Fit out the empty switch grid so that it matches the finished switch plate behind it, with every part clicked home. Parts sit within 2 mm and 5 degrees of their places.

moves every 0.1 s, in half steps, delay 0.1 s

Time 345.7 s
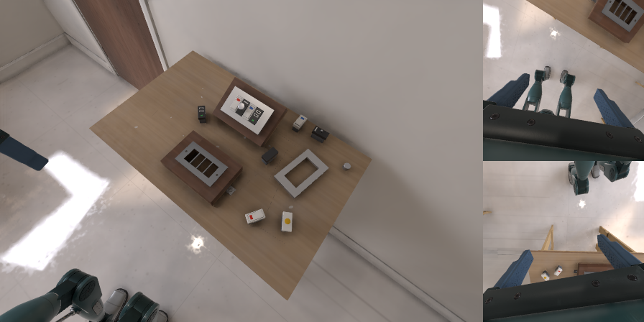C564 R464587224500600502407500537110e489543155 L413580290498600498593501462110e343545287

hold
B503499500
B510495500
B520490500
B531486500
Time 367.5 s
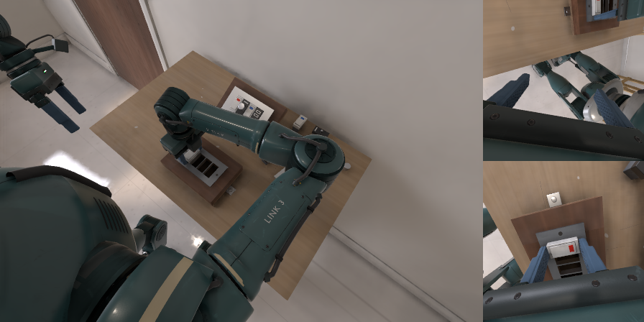C564 R468648325500600500560500580062e536589291 L403618332535588467541454422110e315580320

hold
R499486502
R500464500
R500460500
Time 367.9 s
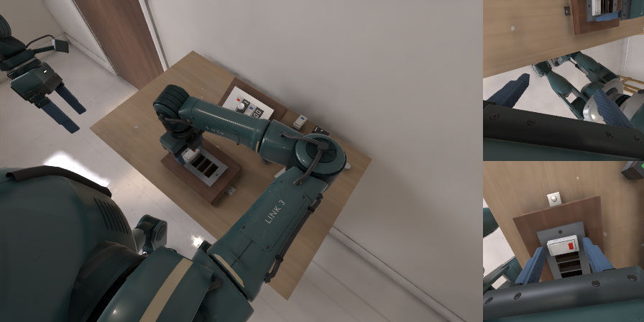C564 R468645325501600500560500580064e536587291 L403619332535588467541454422110e315580320

R500478500
hold
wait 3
R499500502
hold
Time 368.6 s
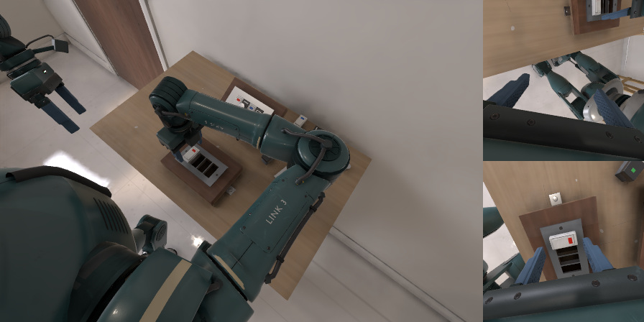C564 R468642325501600500560500580064e536586291 L403619332535588467541454422110e315580320

R499500502
hold
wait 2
R531488507500484500500
R561474516500468500500
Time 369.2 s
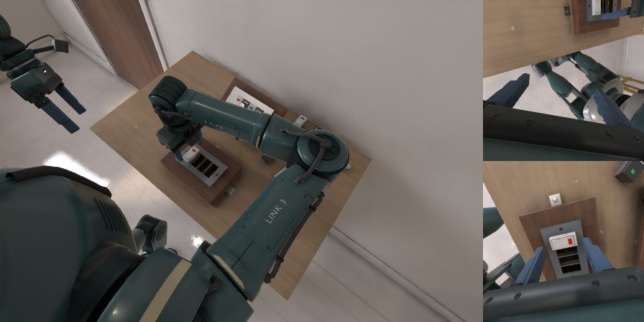C564 R468642326501600500559500581064e537585290 L403619332535588467541454422110e315580320

R573468519500464500500
R571474518498464499500
R575484520499462497500
R579492520501462498500
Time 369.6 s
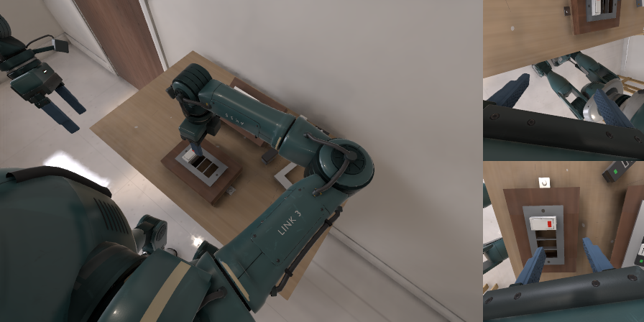C564 R484636330501600500535500594064e545582283 L403619332535587467541454422110e315580320

R582498519500464500500 L500500500
R584500520500464500500
R584500520500464500500
R581500521500464500500
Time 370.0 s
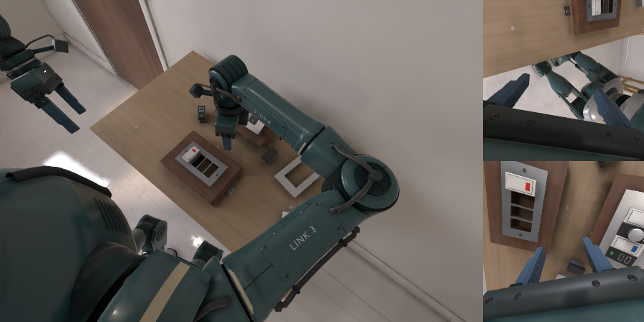C564 R502635334501600500509500600064e550581275 L403619332535587467541454422110e315580320

R581500521500462500500
R583502522501462498500e512494480
R584502520501464498500e510494483
R584500520501464498500e507494488
